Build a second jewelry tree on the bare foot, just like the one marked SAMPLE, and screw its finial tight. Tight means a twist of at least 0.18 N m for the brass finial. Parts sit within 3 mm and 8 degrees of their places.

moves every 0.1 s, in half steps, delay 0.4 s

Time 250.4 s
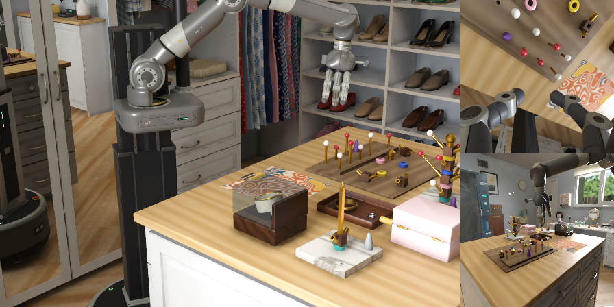C520 R593647792491599488477486404038t500468675i530624657m500530678r470625657e502559801

R574552480498514478500
R574556480498514476500
R572560482498514476500
R568566484498516474500
R564570484498516474500
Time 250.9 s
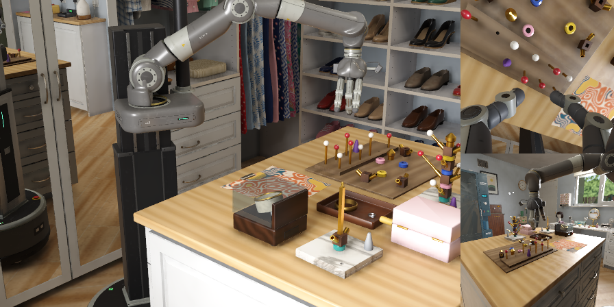C520 R611658788504599487465489407038t500468675i530624657m500530678r470625657e510570800

R554574486498514476500
R544578488498512478500
R530574492498510480500
R516566496498508484500
R506546500498506488500
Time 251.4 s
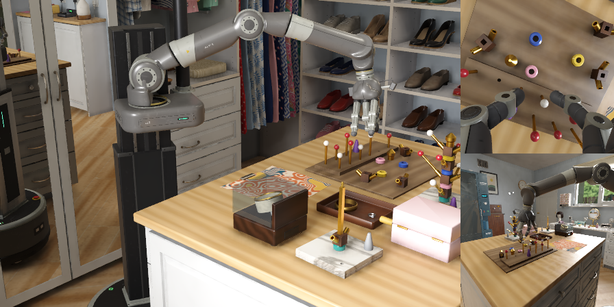C520 R628677784521596483451496413038t500468675i530624657m500530678r470625657e517584799

R500528500
R500512500
R498504500
hold
hold
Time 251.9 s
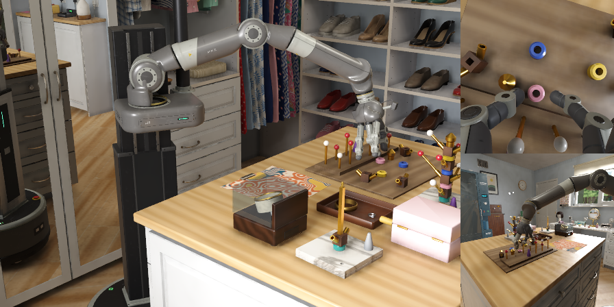C520 R632691783530594481446500416038t500468675i530624657m500530678r470625657e519589801

hold
R500508500
R500516502
R500522502
R500524500
R498522500
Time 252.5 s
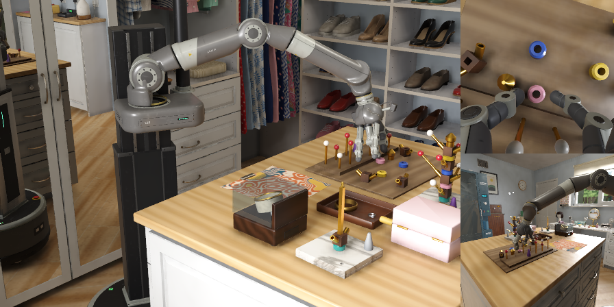C520 R632691783530593481446500416038t500468675i530624657m500530678r470625657e519590801

R500514500t500503501m500496500
R500508500t500504501m500495500
Rt500504500m500495500
R498504498t500505500m500495500
Rt500506500m500495500
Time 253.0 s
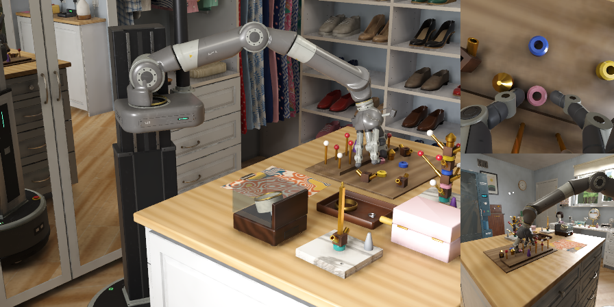C520 R632697783530593481446500416038t500469675i530624657m500530678r470625657e521593801

Rm500495500
Rt500506500m500499500
Rt500504498i500499501m500496498
Rt500506498i500495505m500491497r500497503
Rt500508497i500493506m500488496r500492507
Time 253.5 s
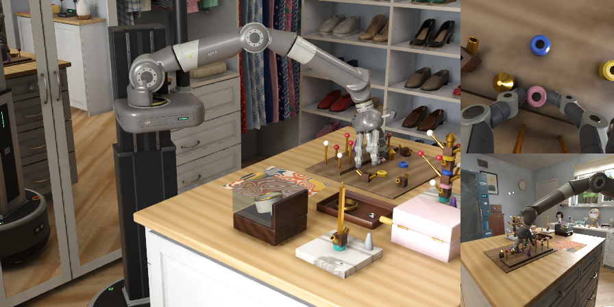C520 R632697784530593481446501416029t500472677i530624657m500524678r470625657e521593801

Ri500493506m500490497r500491507
R496494496t500509497i500490508r500490508
R496480496i500493505r500491506
R500464500t500507498i500494504m500492498r500492505
R500458502t500505499i500498501m500495499r500494504
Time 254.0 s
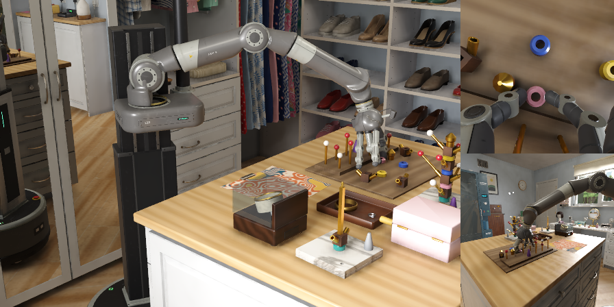C520 R632697783530593481446501416026t500472676i530616665m500521678r470616664e521593801

R500472500t500504499m500496499r500496502
hold
Rr500500499
hold
R500496500
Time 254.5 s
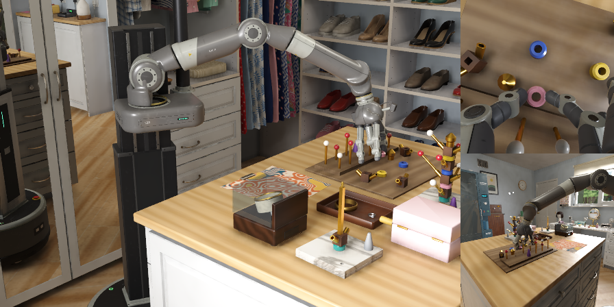C520 R632690783530593481446500416026t500473676i530609669m500523678r470608670e519589801

R500482502500496500500r500502499
R498464504500494502500
R494440508500490504500
R492422518502484506500
R486414536502480508500m500494498
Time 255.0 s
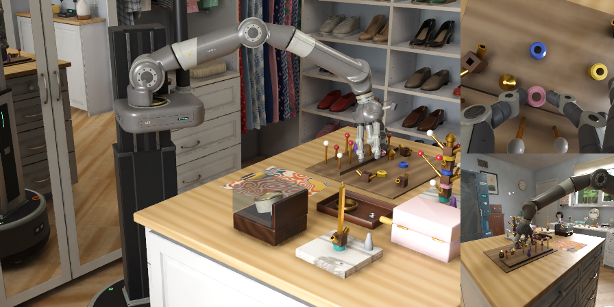C520 R632688783530593481447500415027t500473676i530610669m500523678r470608669e519588801

R478416552502478508500t500505499m500493498r500499501
R472428570502476508500t500506498i500498501m500492497r500497502
R465442582502474510500i500497502m500491497r500494504
R463454588502474510500t500507498i500495503m500490497r500492504
R463462592502476510500i500493504m500489497r500492504
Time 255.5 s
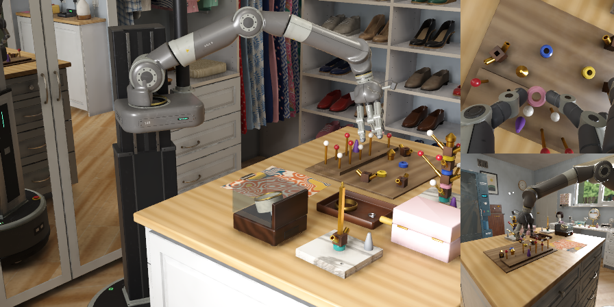C520 R629668791528595486461498408026t500473676i530610669m500523678r470609669e514576801

R461468594502476512500r500494503
R461472596502474512500i500495503r500495503
R461476596502474510500i500495502r500496502
R459480596502476510500i500496502m500491497r500496502
R461480596502476510500t500506498m500492497r500498501
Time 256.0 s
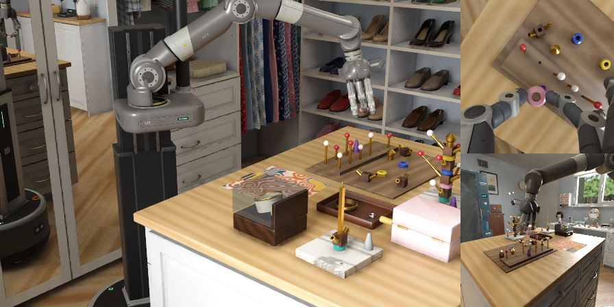C520 R617655818521598495487497401025t500473676i530603673m500522678r470599674e507567808

R463480596502478508500t500505499m500493498r500502499
R465482586502480508500t500506498i500500499m500492497r500504498
R470484572502484506500t500504499i500503498m500495498r500506497
R480488550502490504500i500507496r500508496
R488492530500494502500i500509496r500508495
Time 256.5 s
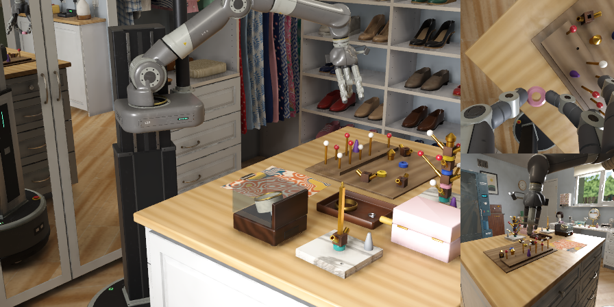C520 R608650842515599500508498400026t500473676i530598675m500522678r470595676e504564816

R494496512500496502500i500507496r500507496
hold
Ri500503498r500504498
hold
B500500499
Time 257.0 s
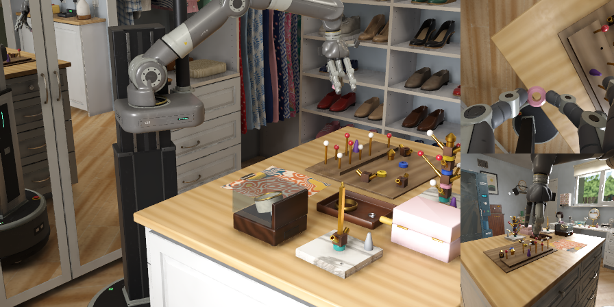C520 R603647854511599501518499402026t500473676i530606671m500523678r470605671e503564821

B496500493
B488500481
B480501467
B473501455
R500498496 B467502446
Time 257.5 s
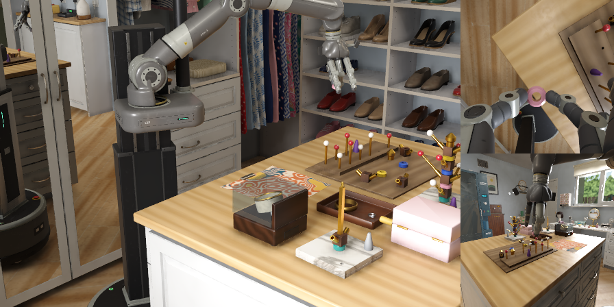C520 R603647852511599501516500401026t500473676i530609669m500523678r470609669e503565820

B462502437
R500500498500502500500 B459502432
B457503429
B456503426
B458503430
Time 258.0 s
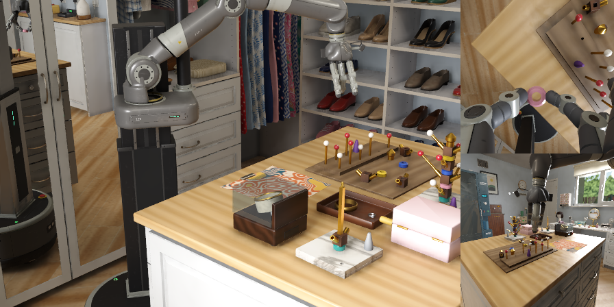C520 R604647834511599499498499400026t500473676i530609669m500523678r470609669e499565821

B461502436
B465502443
B471502451
B479501463
R500498500 B486501478
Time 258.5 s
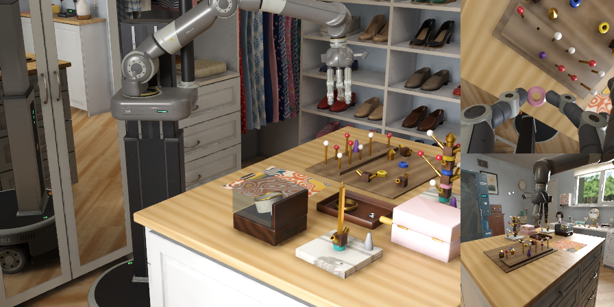C520 R599647808510599496471500404026t500473676i530609669m500523678r470609669e495565823

B494501489
R500500504 B504501492
B514500484
B524500469
R496498490i500499500m500493499 B533499456
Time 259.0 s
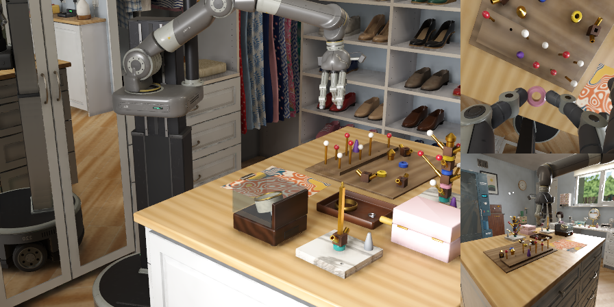C520 R595647797510599495460500408026t500473676i530609669m500523678r470609669e493565824

Rm500495499 B541498446
R496498494 B549497438
Ri500501500 B555497432
Rm500494498 B559496427
B562496423
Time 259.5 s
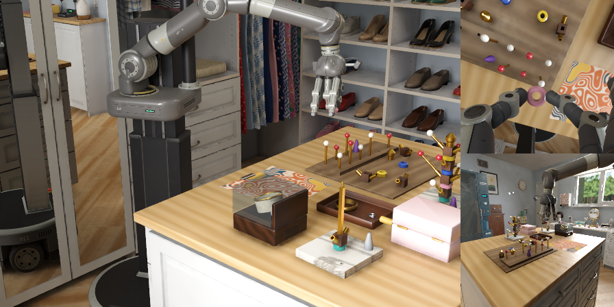C520 R579647757509599493447499415026t500473676i530608669m500523678r470609669e484565802

R496498500 B563495423
R498500500500500498500 B562495424
B559495428
B556496434
B551497441
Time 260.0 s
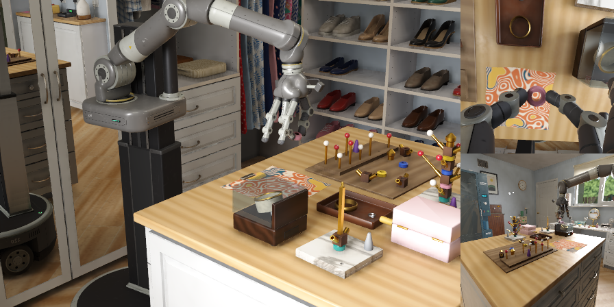C520 R531647685507599491425499434026t500473676i530609669m500523678r470609669e454565756

R500498504 B543497449
R502498504 B534498458
R504498506 B525498471
Rm500493498 B516499483
R506500504m500494498
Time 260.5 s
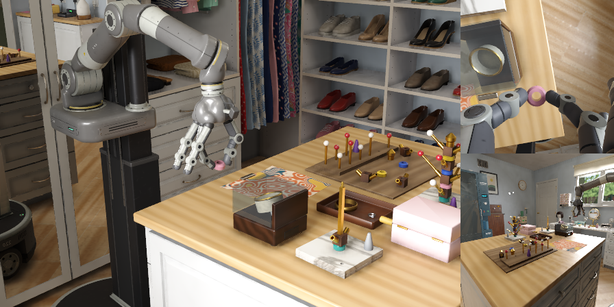C520 R481647641506599490413500451026t500473676i530609669m500523678r470609669e416564724

B504499503
B508499509
B513499516
B519499524
R502498502500498500500 B525500531
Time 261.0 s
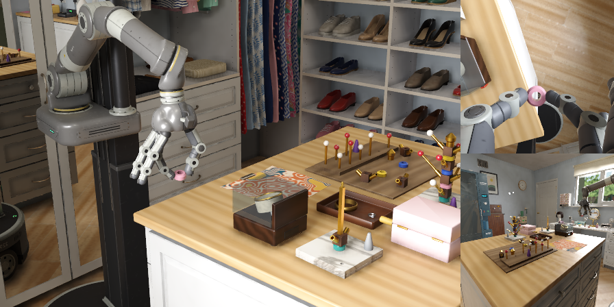C520 R467647631505599490410500456026t500473676i530609669m500523678r470609669e406564718

B530500539
B534501544
R500500500 B539501551
B544502555
B548502561
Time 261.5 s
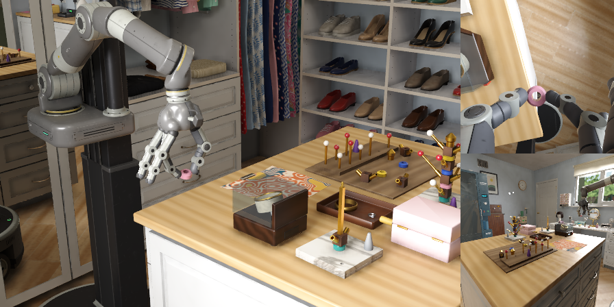C520 R471647633506599490415500448026t500473676i530609669m500523678r470609669e403564714

B552503565
B556504570
R500500502 B559504573
B562505575
B565505578
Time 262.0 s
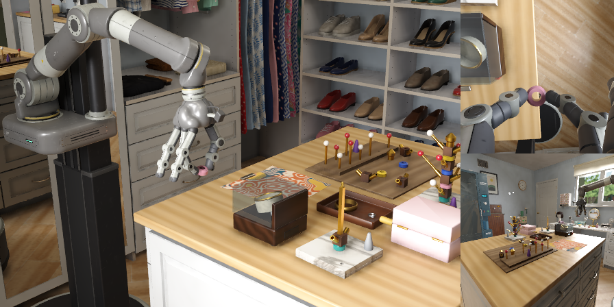C520 R482647640508599492427500432026t500473676i530609669m500523678r470609669e399564705

B567506579
R500500500 B569506581
B570506581
B572506582
B572507583
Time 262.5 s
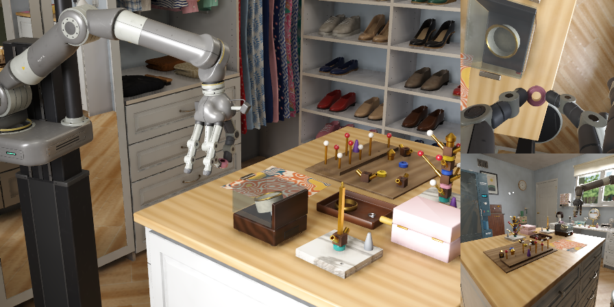C520 R497647656510599495452500412026t500473676i530609669m500523678r470609669e397564693

B572507583
B571506579
B571506578
B570506579
B568506577
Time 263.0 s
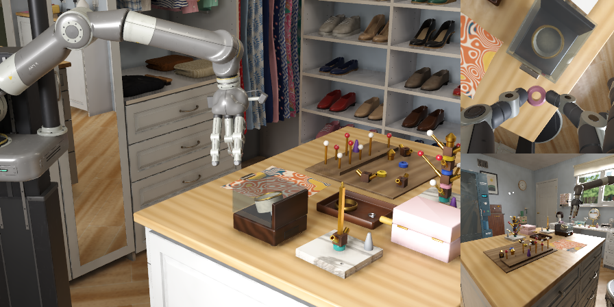C520 R505647674511599498480500402026t500473676i530609669m500523678r470609669e399564679

B566506575
B563505572
B561505568
B557505565
R500500500 B554504561
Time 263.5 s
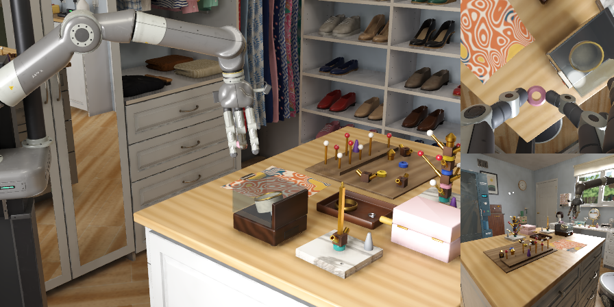C520 R507647692511599501511500401026t500473676i530609669m500523678r470609669e405564665

B550504555
B546503550
B542503544
R500498500 B538502539
R500498500 B533502533
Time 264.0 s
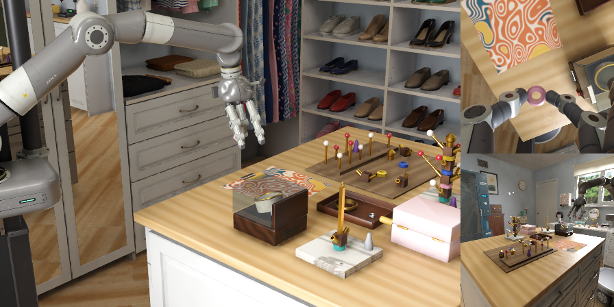C520 R504647710511599504538500408026t500473676i530609669m500523678r470609669e413564656

B527502527
B522501521
R500500500 B517501514
R502500496 B512501510
B506501505
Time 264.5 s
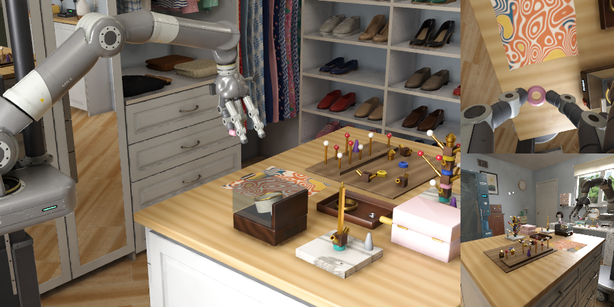C520 R501647718510599506551500414026t500473676i530609669m500523678r470609669e419564652

B503501502
B508501506
B519501513
B530501515
B539501515
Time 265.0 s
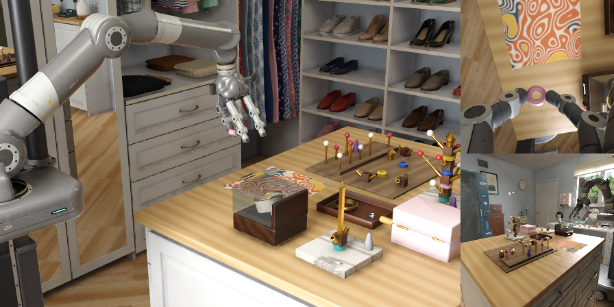C520 R502647719510599506554500416026t500473676i530609669m500523678r470609669e422564649

B548501518
B555501522
R500500500 B560501527
B563501530
B565501532
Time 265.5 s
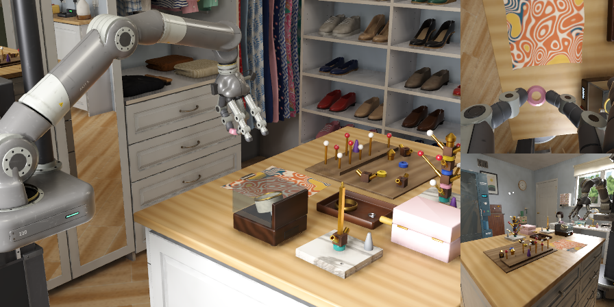C520 R504647719509599507561500421026t500473676i530609669m500523678r470609669e431564643

R498498500 B566501533
B564501533
B560500532
B555500529
B548500528
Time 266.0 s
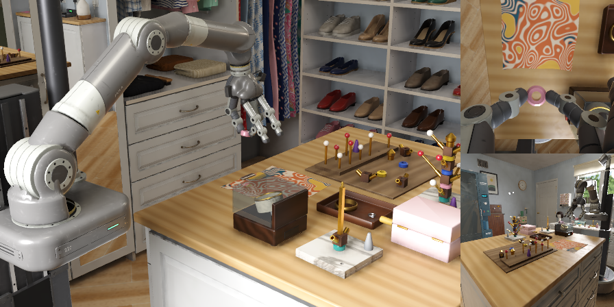C520 R513647714508599508571500430026t500473676i530609669m500523678r470609669e451564628

B540500524
B530500518
R500500500 B520499513
B510499507
hold
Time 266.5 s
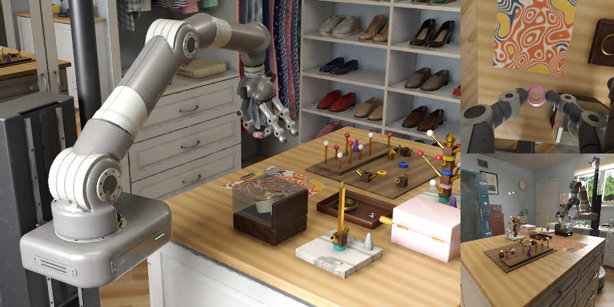C520 R522647710507599509579500438026t500473676i530609669m500523678r470609669e469564619

hold
hold
hold
hold
hold
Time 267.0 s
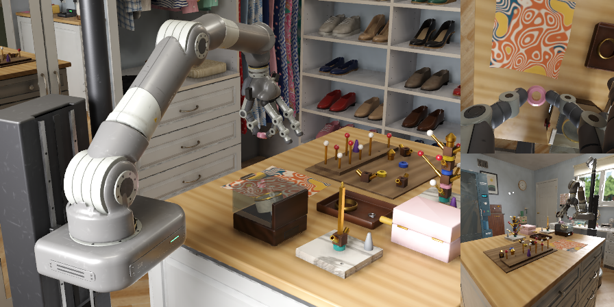C520 R523647710507599509580500439026t500473676i530609669m500523678r470609669e472564617

R506494486 B500500500
R514488468502500498500
R526486444504500498500
R534486424504500496500
R543490412504500496500
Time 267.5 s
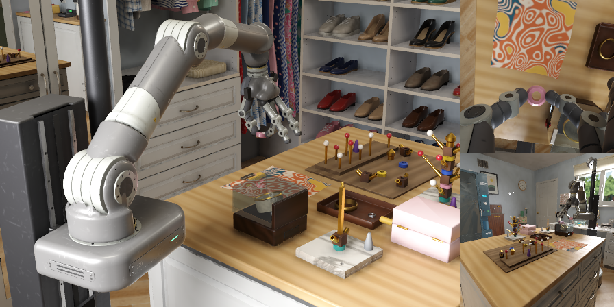C520 R523647709507599509580500440026t500473676i530609669m500523678r470609669e472563617

R545492404506500496500
R547492402506500496500i500499500m500492498r500498501
R547492400506500496500m500493498r500499501
R547496402506502494500t500503499m500494498
R547496402506502494500t500504499i500499500m500493498r500499500
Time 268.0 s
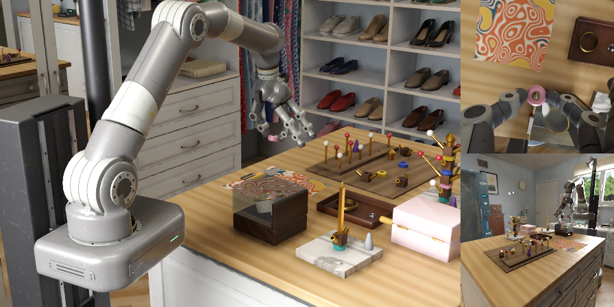C520 R533644689511598514580500440026t500473676i530609669m500523678r470609669e472549601

R547496402504500496500t500503499i500501500m500494498r500499500
R547496402506500496500t500504499r500500499
R547498402506500494500t500505499i500499501m500493498r500501500
R547496402504500494500i500496502m500492497r500498502
R547498402504502496500t500506498i500495503m500491497r500494503
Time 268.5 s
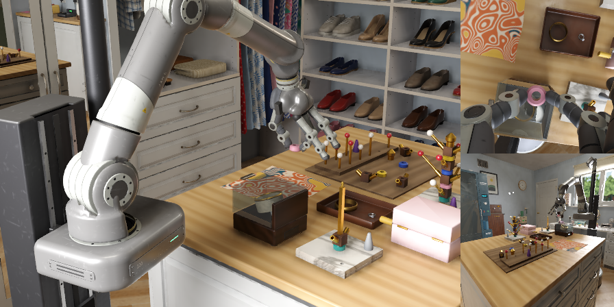C520 R547643662515597520580500439026t500473676i530608669m500522678r470607670e472539583

R547500404506502496500t500507498i500494504m500490497r500493504
R545500406506500496500t500508498i500492504m500489497r500494503
R541502410504500496500i500494503r500493503
R534506428504500496500r500494503
R524510448i500496502m500489496r500495502
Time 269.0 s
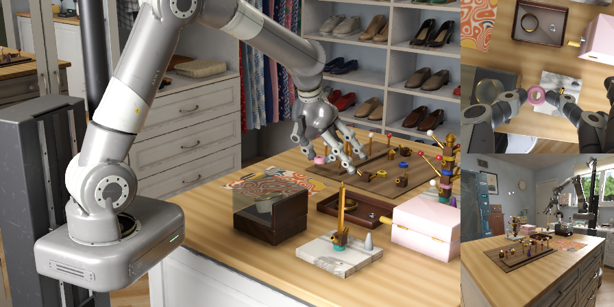C520 R561642633521594526579500439026t500473676i530604672m500522678r470602673e471534569

R514514472t500506498m500490497
R504518492t500504499i500499500m500494498r500501500
R500512500t500503499i500506497m500495498r500507497
R500502500500500498500i500509495r500510495
Ri500510495r500509495
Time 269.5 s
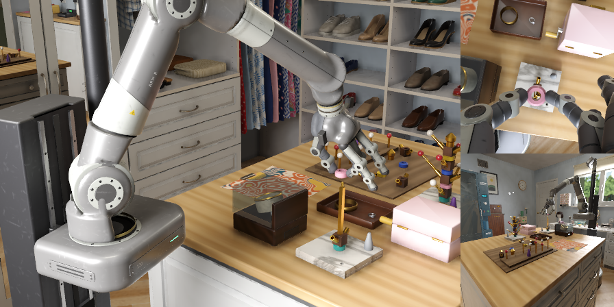C520 R568645618522593528579500439025t500473676i530596676m500522678r470595676e473534562

R498500500i500507496r500507496
hold
R500502500502502502500i500503498r500503498
R500506498504502506500
R500514498
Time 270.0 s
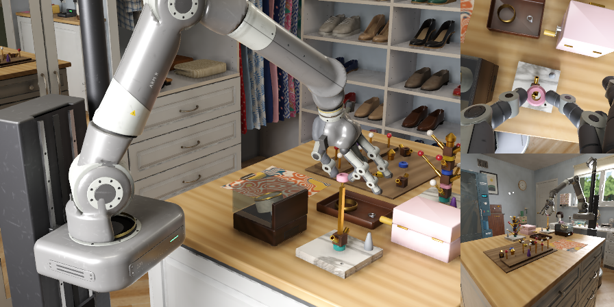C520 R568646618523593528579499439026t500473676i530607670m500522678r470606670e474534562

R500522498
R498518500
R498512500
R500510498
R500510498
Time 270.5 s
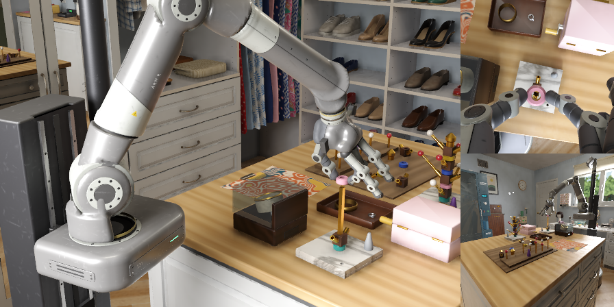C520 R568649618521593530579502439026t500473676i530609669m500522678r470609669e476535562

R500506500
hold
hold
hold
R500512498502500500500
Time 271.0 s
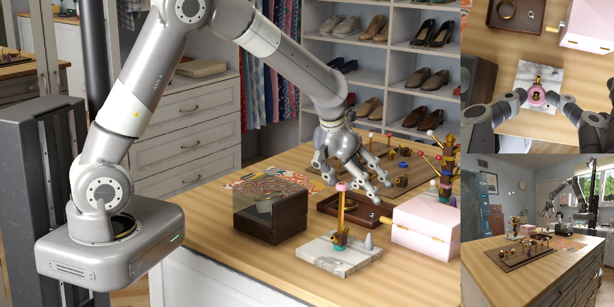C520 R568652618521593530579502439026t500473676i530609669m500522678r470609669e477536563

R500528498
R500544498504500500500
R498556500508500498500
R498562498508500496500t500504499
R500564498508500496500t500505498i500499501m500493498r500499501
R498566500508502496500t500506498i500497502m500492498r500497502
